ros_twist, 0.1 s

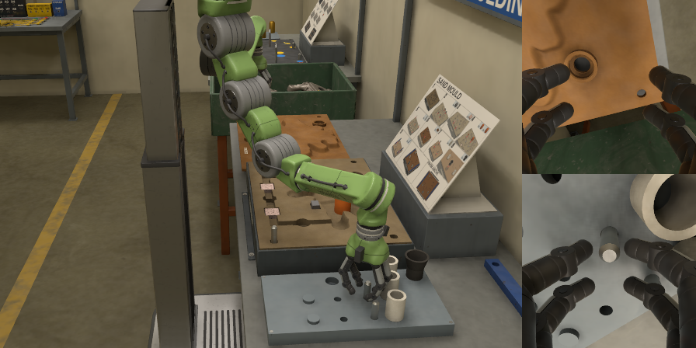R 383 -595 72, 0 0 -100, 77 -64 0, 24, tips 18 -20 146, 18 20 146, -18 20 147, -18 -21 146. L 202 559 196, 0 0 -100, -95 32 0, 63, tips 18 39 147, 18 -39 147, -18 -39 147, -18 39 147. Base. Camera 66 -1657 891, 6 90 -43, 100 -7 0

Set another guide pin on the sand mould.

right_twist: {linear: {x: 0.000, y: 0.000, z: 0.000}, angular: {x: 0.00, y: 0.00, z: 0.00}}
right_gripper: {position: 0.005}
right_thumb: {thumb_x: 0.000, thumb_y: -0.009, thumb_z: -0.030}
right_index: {index_x: 0.000, index_y: -0.037, index_z: -0.039}
right_middle: {middle_x: 0.000, middle_y: -0.039, middle_z: -0.049}
right_ring: {ring_x: 0.000, ring_y: 0.018, ring_z: -0.040}
left_twist: {linear: {x: 0.000, y: 0.000, z: 0.000}, angular: {x: 0.00, y: 0.00, z: 0.00}}
left_gripper: {position: 0.063}
left_thumb: {thumb_x: 0.000, thumb_y: 0.000, thumb_z: 0.000}
left_index: {index_x: 0.000, index_y: 0.000, index_z: 0.000}
left_middle: {middle_x: 0.000, middle_y: 0.000, middle_z: 0.000}
left_ring: {ring_x: 0.000, ring_y: 0.000, ring_z: 0.000}
cmd_vel: {linear: {x: 0.000, y: 0.000}, angular: {z: 0.00}}
